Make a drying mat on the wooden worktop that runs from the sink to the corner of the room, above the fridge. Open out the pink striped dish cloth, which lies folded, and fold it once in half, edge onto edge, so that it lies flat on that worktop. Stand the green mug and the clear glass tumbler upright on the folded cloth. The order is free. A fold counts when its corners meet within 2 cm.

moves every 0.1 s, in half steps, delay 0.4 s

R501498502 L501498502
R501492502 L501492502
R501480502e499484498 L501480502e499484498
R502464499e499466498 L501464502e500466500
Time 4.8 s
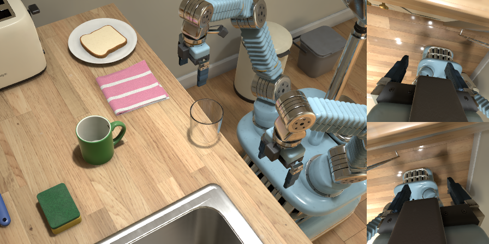C551 R515744498500600500448500586094e561725550 L567744411500600500448500585094e635724431

R503448500e499454498 L503450500e497454500
R503442500e496456493 L503442500e493454501
R501444502e498456494 L500444500e492456499
R500450500e497456497 L500448500e494456500
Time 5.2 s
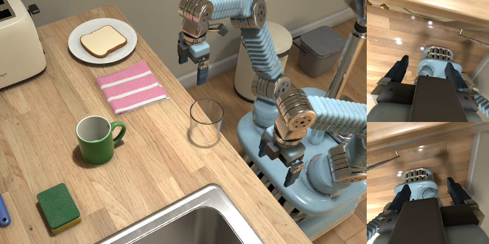C551 R515741498500600500448500586094e560722550 L567741411500600500448500585094e634721431

R501454502e500456500 L501454502e500456500
R501454502e500456500 L501454502e500456500
R503454500e500456500 L501456502e500456500
R500462500e501454504 L502462499e504454499
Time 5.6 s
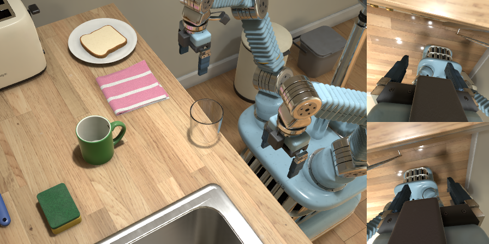C551 R515729498500600500448500586094e560713549 L567729411500600500448500585094e633712431

R501478502e504466507 L503478500e507466499
hold
hold
hold
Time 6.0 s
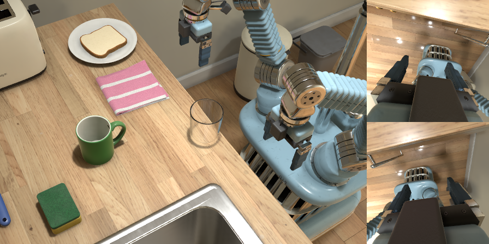C551 R515722498500600500448500585094e560704549 L567722411500600500448500585094e634703431

hold
R496492495498502504500 L497492505498502504500
R489490491496506508496 L491488508495502509500
R479484484493510514500 L483480511491504518500
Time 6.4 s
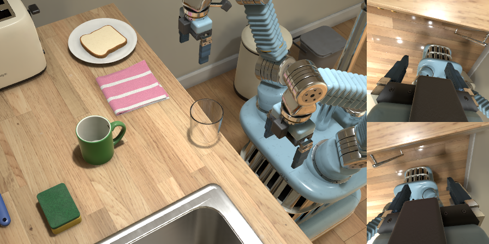C551 R515721498500600500448500586094e561702550 L568722411500600500448500585094e635701431

R468478477493516519494 L476474515489506525500
R457470471489520525500 L467468520487510532500
R452468465488522529496 L460464523486510536500
R449466464487522532500 L459460526482510538500
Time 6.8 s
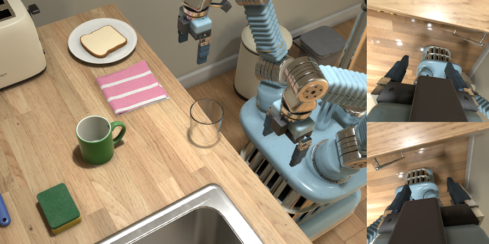C551 R512719495494600497452499588087e560702549 L565719412492600496450499586094e636701431

R448466463489524533497 L459458526482510538500
R447470461490524532500 L459458526484512540500
R447478458490526532497 L458456528484512540500
R447490456492526531500 L459456526484510540500
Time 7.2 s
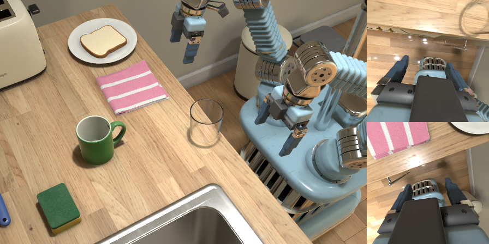C551 R503714489477597493465499594083e559703544 L558714416471595489455497589094e642700433

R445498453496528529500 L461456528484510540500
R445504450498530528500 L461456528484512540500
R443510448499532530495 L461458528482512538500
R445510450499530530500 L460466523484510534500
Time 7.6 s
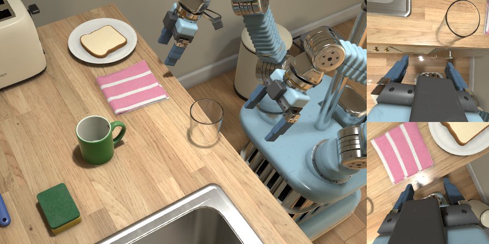C551 R492710481456589493482499598077e558704537 L549706421447582482463497593094e649699434

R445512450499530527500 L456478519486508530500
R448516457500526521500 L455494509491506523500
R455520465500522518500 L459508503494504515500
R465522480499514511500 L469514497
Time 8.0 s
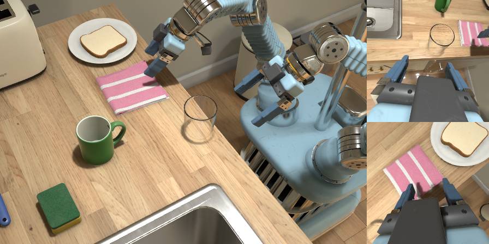C551 R481712471439579503503498600072e555707526 L541698427427564478471499596094e654700435

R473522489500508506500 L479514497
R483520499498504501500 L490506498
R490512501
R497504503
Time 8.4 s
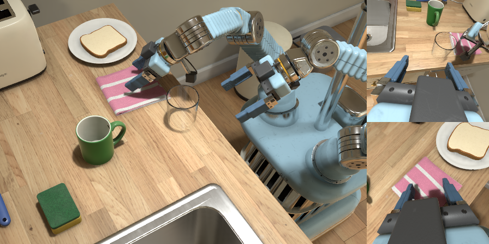C551 R471717464432572514520500598072e552713513 L532700427419555478473500596094e653700435

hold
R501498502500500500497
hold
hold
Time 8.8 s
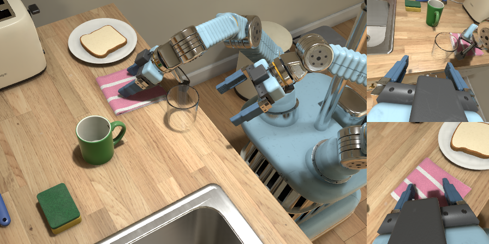C551 R469720464432572514521500598072e551714513 L531700427419554478473500596094e652699435

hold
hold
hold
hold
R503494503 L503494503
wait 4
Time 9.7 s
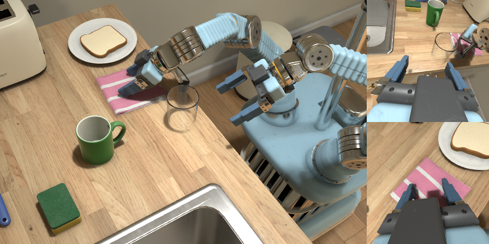C551 R469720464432572514521500598069e551714513 L532700427419555478473500596094e652699434

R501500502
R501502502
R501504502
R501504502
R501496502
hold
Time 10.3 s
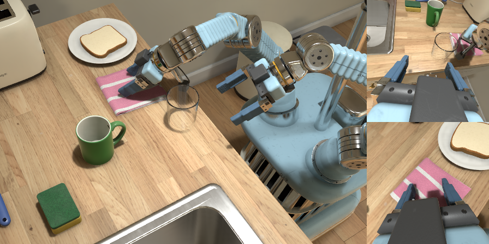C551 R469720464432572514521500598069e551714513 L532700427419555478473500596094e652699435

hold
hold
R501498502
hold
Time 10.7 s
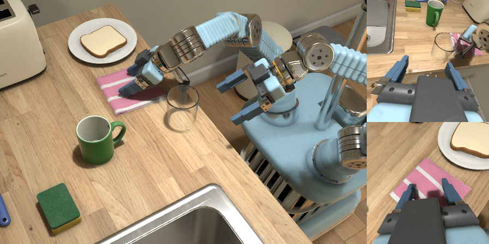C551 R469720464432572514521500598069e551714513 L532700427419555478473500596094e652699435

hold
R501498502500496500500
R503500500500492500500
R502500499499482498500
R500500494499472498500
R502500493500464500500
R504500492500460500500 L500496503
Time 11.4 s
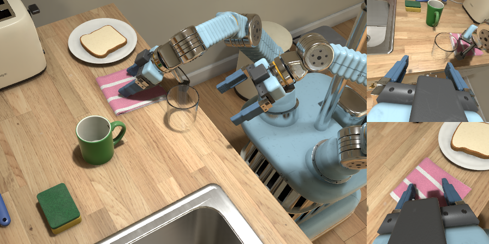C551 R469720464431571513518500598069e551713515 L532700427419555478473500596094e652699435

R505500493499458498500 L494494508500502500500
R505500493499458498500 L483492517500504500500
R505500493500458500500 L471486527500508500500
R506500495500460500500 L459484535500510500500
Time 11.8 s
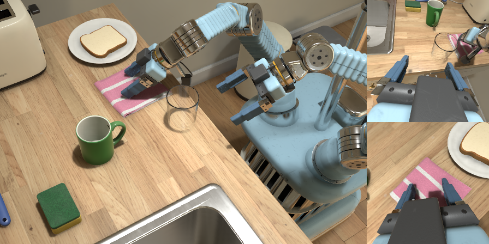C551 R469720462430572495493500600069e552709525 L531700427419554478474500596094e652699435

R506500495499460498500 L454484536500510500500
R507500496499458498500 L455492530500508500500
R507500496500458500500 L454506517500506500500
R509500498500458500500 L454520505
